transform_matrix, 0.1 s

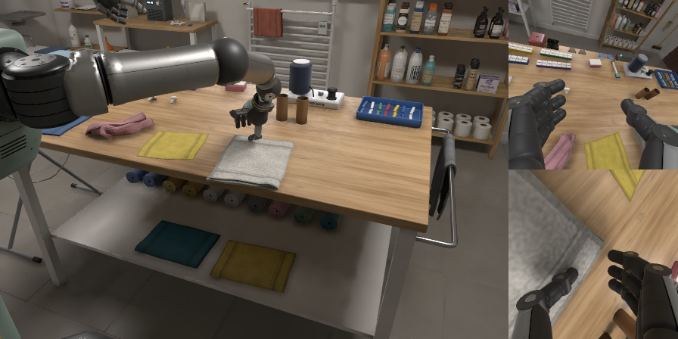R 742 -330 884, 34 45 -83, 51 65 56, 40, tips 0 -30 145, 23 28 146, 0 28 147, -23 28 147. L 738 77 1246, 81 -20 -55, -10 -97 20, 76, tips 0 48 145, 23 -46 147, 0 -46 147, -23 -46 147. Camera -398 -818 1466, 80 32 -51, 37 -93 -1
right matrix: -0.792 0.508 0.340 0.742 0.611 0.653 0.447 -0.330 0.005 0.562 -0.827 0.884; gripper: 0.040; thumb: 0.000 -0.030 0.145; index: 0.023 0.028 0.146; middle: 0.000 0.028 0.147; ring: -0.023 0.028 0.147
left matrix: 0.573 -0.100 0.813 0.738 0.107 -0.975 -0.196 0.077 0.813 0.199 -0.548 1.246; gripper: 0.076; thumb: 0.000 0.048 0.145; index: 0.023 -0.046 0.147; middle: 0.000 -0.046 0.147; ring: -0.023 -0.046 0.147

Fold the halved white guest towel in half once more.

right matrix: -0.817 0.488 0.308 0.740 0.576 0.691 0.436 -0.332 0.000 0.534 -0.846 0.888
left index: 0.023 -0.045 0.147; middle: 0.000 -0.045 0.147; ring: -0.023 -0.045 0.147
